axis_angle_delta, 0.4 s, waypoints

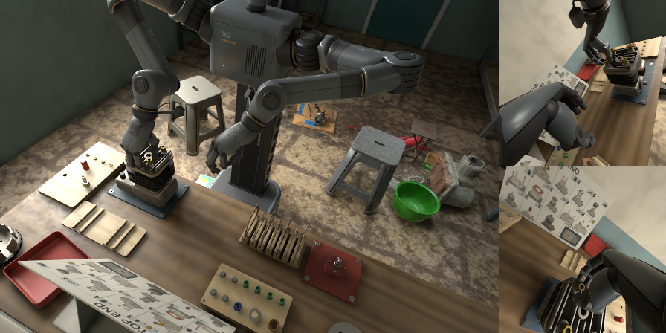R 569 -73 199, -21 1 -98, 97 -13 -21, 23, tips 17 26 123, 25 66 124, 6 66 125, -13 42 63. L 505 144 243, 0 0 -100, -82 57 0, 47, tips 17 -15 124, 26 -78 125, 6 -78 125, -13 -40 66. Base. Camera 1014 400 832, -65 -24 -72, -43 90 9

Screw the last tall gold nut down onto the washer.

right position: -0.2 -0.1 -0.1; rotation: 0.00 0.01 1.00 48.0; gripper: 2.1; thumb: 0.0 0.2 0.1; index: 0.0 0.0 0.0; middle: 0.0 0.0 0.0; ring: 0.0 -0.1 0.3
left position: 0.0 0.1 0.0; gripper: 4.7; thumb: 0.0 0.0 0.0; index: 0.0 -0.1 0.0; middle: 0.0 0.0 0.0; ring: 0.0 0.0 -0.1
base: 0.0 0.0 0.0
